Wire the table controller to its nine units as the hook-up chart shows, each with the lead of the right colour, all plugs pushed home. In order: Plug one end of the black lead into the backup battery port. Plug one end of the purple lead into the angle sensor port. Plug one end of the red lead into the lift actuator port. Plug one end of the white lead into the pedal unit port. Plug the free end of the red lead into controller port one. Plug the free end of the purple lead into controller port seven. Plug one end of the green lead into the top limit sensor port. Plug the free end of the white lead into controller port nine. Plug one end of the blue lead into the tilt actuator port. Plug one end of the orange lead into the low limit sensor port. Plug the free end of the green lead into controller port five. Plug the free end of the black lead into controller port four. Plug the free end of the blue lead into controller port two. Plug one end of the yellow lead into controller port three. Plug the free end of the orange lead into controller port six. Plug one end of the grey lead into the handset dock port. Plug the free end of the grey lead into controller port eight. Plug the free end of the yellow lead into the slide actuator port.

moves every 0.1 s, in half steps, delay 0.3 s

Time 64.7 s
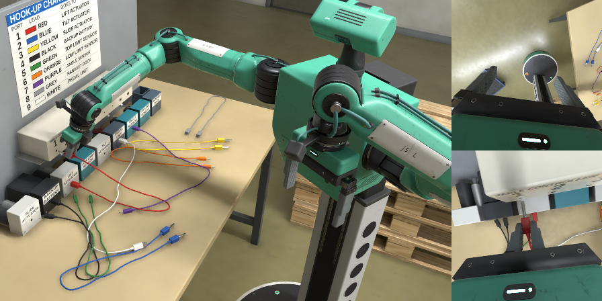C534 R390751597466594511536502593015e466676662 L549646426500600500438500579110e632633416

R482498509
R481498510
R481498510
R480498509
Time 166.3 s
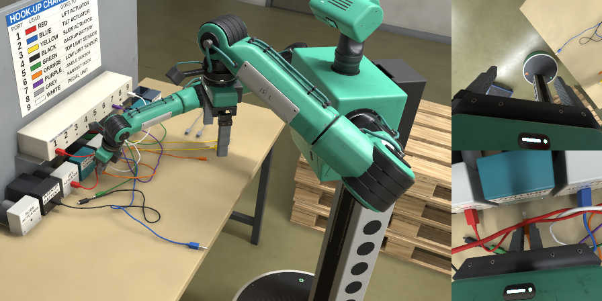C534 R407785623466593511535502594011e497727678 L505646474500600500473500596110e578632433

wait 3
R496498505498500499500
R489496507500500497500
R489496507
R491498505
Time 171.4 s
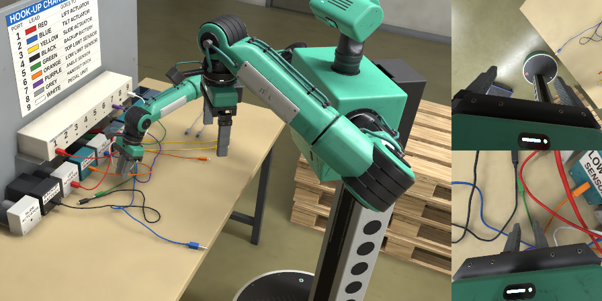C534 R427781615474594477433500574024e504720697 L505646474500600500473500596110e578632433

R502536501510500490500
R502522501
R497510497
R490500490
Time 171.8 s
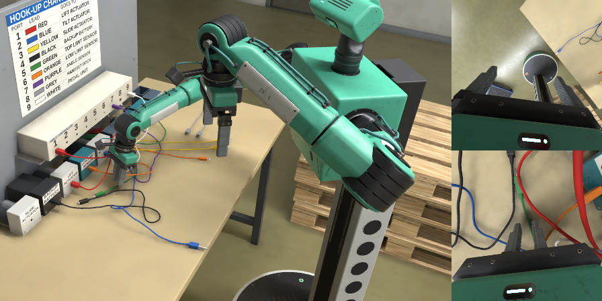C534 R424789613485598486432500574021e498722687 L504646474500600500473500596110e578632433

R479498478
R473498470
R470498468
R468498469
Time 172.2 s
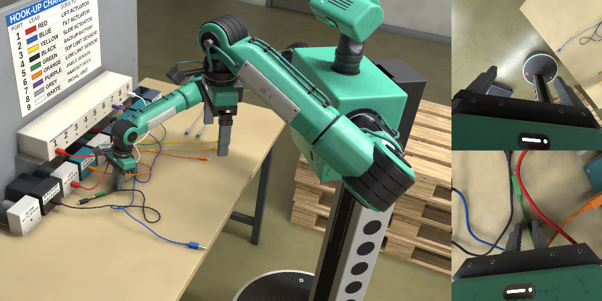C534 R423792612486598487432500574021e497724683 L505646474500600500473500596110e578632433

R470496470
R474496471
R479498478
R486498486
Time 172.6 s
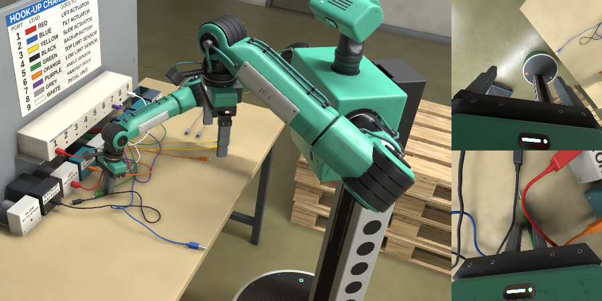C534 R415792604486598487432500574021e492724671 L504646474500600500473500596110e578632433

R495498493
hold
R502498501
R502498501500500500479
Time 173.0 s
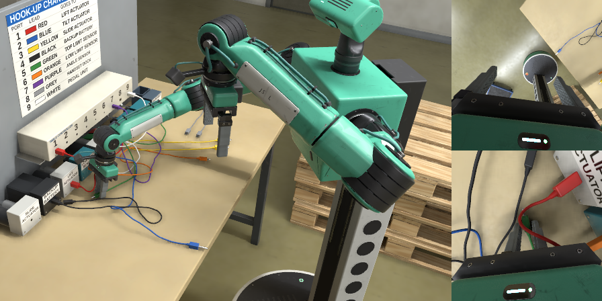C534 R411792600486598487432500574021e490724667 L505646474500600500473500596110e578632433

hold
hold
hold
R509498508
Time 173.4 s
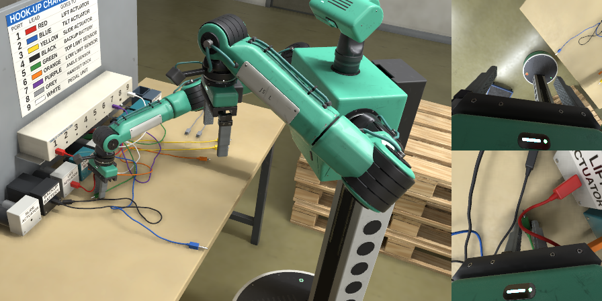C534 R411792600486598487432500574012e490724666 L505646474500600500473500596110e578632433

R520498519
R530488530
R537474533e512488549
R530460527
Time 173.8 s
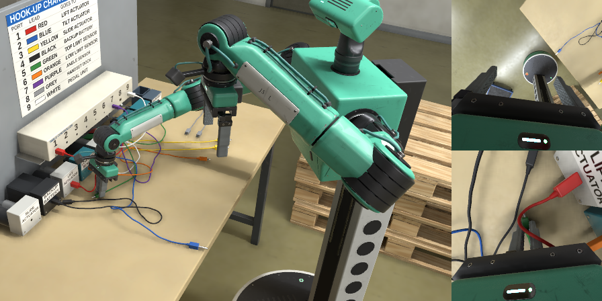C534 R412792601486598488432500574011e490724667 L505646474500600500473500596110e578632433

R514452514
R503460503
R501480498
hold
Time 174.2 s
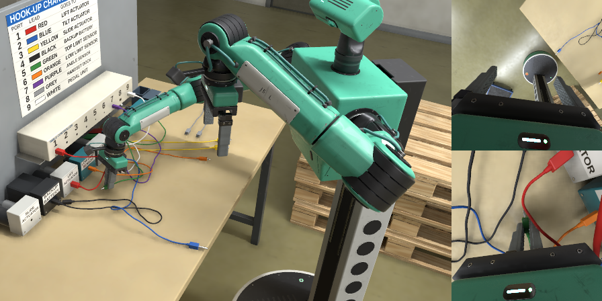C534 R418785607486598487432500574011e493721679 L505646474500600500473500596110e578632433

hold
hold
hold
R509480505500504500500
